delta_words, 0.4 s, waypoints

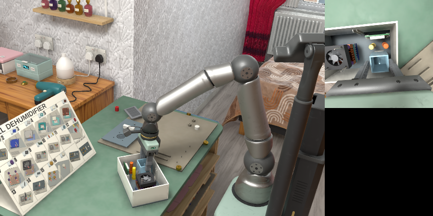R -27 860 1135, -8 100 -4, -35 1 94, 56. Base. Camera 921, 2 47 88, 100 -5 0

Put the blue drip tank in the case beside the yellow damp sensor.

R up 4 away 1 tipaway 0 open 1 B500500500
